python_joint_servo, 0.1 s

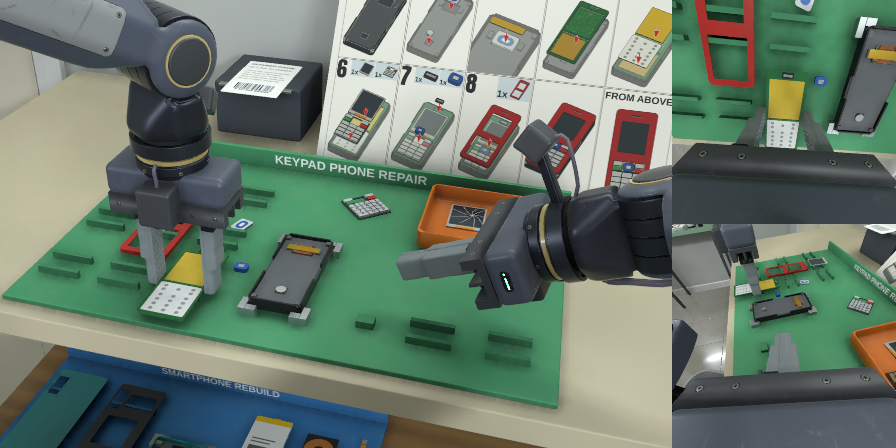R joints 3 53 30 80 25 55 80, 493 107 60, -21 86 -46, 97 24 0, 0. L joints 10 9 5 112 -25 59 32, 380 293 25, 0 1 -100, 41 -91 -1, 47. Torso joints 405. Camera -16 -212 468, 66 53 -52, 64 -77 2
right.servo_j([0.046, 0.924, 0.521, 1.401, 0.438, 0.953, 1.399])
right.gripper.move(0.000)
left.servo_j([0.181, 0.150, 0.092, 1.960, -0.436, 1.034, 0.557])
left.gripper.move(0.047)
torso.move(0.405)

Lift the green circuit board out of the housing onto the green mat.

right.gripper.move(0.001)
left.servo_j([0.182, 0.150, 0.092, 1.959, -0.434, 1.037, 0.554])
left.gripper.move(0.062)
